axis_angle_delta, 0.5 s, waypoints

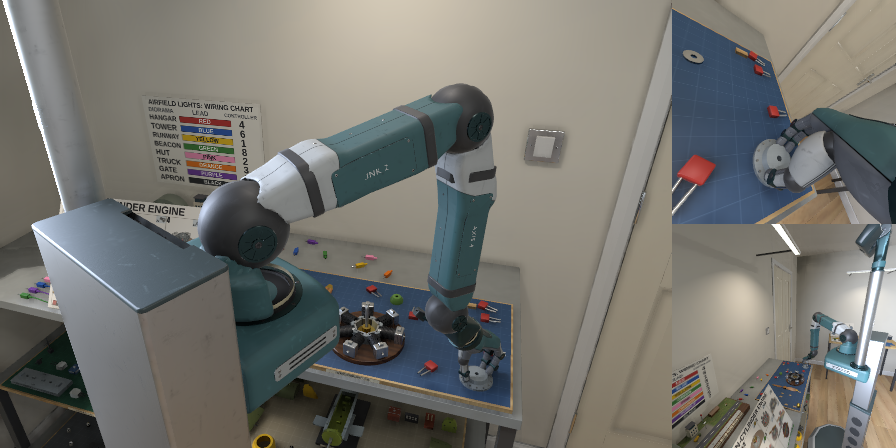R 495 -160 33, -1 -2 -100, 94 -35 0, 37, tips 16 21 124, 24 73 125, 7 74 125. Base. Camera -278 -458 794, 66 59 -47, 66 -75 -1

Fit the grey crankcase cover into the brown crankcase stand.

position: 0.0 0.0 1.1; rotation: 0.14 0.94 -0.30 0.1; gripper: 2.2; thumb: 0.1 1.2 -0.3; index: -0.1 -0.5 -0.1; middle: 0.0 -0.6 -0.1
base: 0.0 0.0 0.0
